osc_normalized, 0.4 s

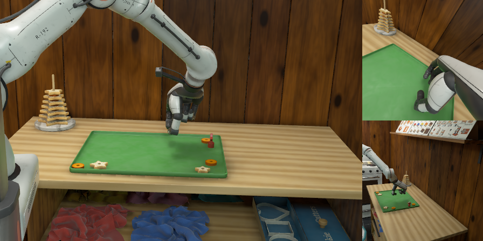R 526 -479 73, -2 20 -98, 100 -4 -3, 27, tips 23 33 154, 23 100 157, 9 62 105, -14 57 93, -30 56 85. Base. Camera -947 -254 573, 94 -17 -29, -17 -99 3

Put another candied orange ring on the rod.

[-0.371, -0.387, -0.125, 0.024, 0.003, 0.003, 0.60, 0.000, 0.000, 0.000, 0.000, 0.000, 0.000, 0.000, 0.000, 0.000, 0.000, 0.000, 0.000, 0.000, 0.000, 0.000, 0.000, 0.000, 0.000]
